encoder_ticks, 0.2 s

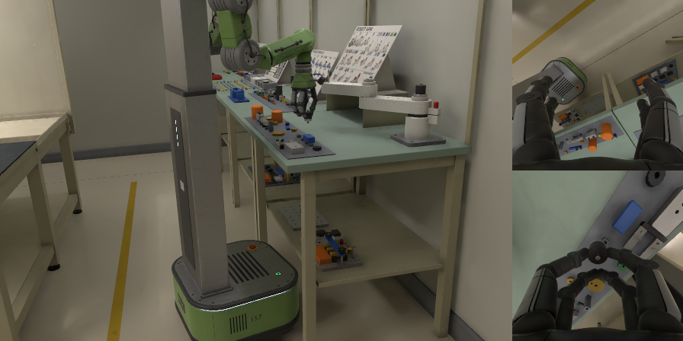R joints -22 -49 47 103 136 126 -47, 273 -120 883, 0 0 -100, -91 -42 0, 21, tips 19 -18 146, 18 19 146, -18 5 145, -18 -5 145. L joints 100 -28 68 76 112 157 -121, 21 538 989, 0 0 -100, 68 73 0, 126, tips 18 74 147, 18 -74 147, -18 -74 147, -18 74 147. Torso joints 807. Base. Camera -547 -1557 1196, 38 88 -30, 91 -41 -4
1800,1488,2582,3219,3594,3476,1508,21,19,-18,146,18,19,146,-18,5,145,-18,-5,145,3185,1727,2825,2912,3323,3838,669,126,18,74,147,18,-74,147,-18,-74,147,-18,74,147,807,0,0,2048

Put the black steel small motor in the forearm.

1852,1531,2678,3144,3521,3585,1390,6,19,1,138,18,-8,133,-18,-22,130,-18,22,130,3185,1727,2825,2912,3323,3838,669,126,18,74,147,18,-74,147,-18,-74,147,-18,74,147,807,0,0,2048
